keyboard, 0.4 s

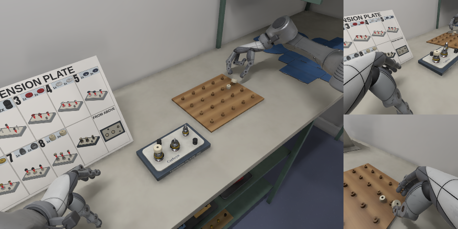R 253 544 834, -28 89 -37, -84 -4 55, 34, tips 15 26 134, 26 76 136, 7 76 135, -11 44 71. L -205 523 277, 37 89 26, 31 15 -94, 104, tips 9 10 133, 25 -112 135, 6 -113 135, -11 -113 131. Base. Camera 601, -3 68 73, 100 4 0

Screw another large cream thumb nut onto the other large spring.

R> d4 f3 w4
